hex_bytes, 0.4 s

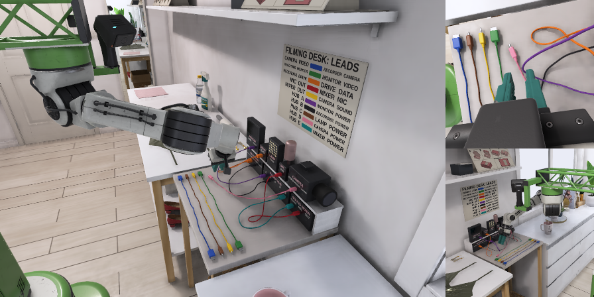R -24 596 927, -18 87 47, 93 0 36, 21. Base. Camera 1492, 0 48 88, 100 1 0

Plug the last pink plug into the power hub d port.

88E7B0A9392980E5F8C75800800800
